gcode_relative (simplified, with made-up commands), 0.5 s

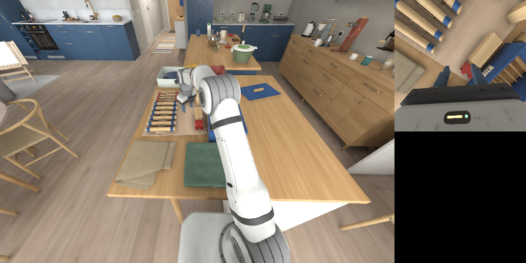R 718 249 1015, 17 2 -98, 73 -67 11, 52. Base. Head 3 46. Camera 4 154 1542, 70 3 -72, 5 -100 0

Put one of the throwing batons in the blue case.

G91 G1 X-27.2 Y92.2 Z-39.9 A-2.4 B6.9 C32.7 S51.9
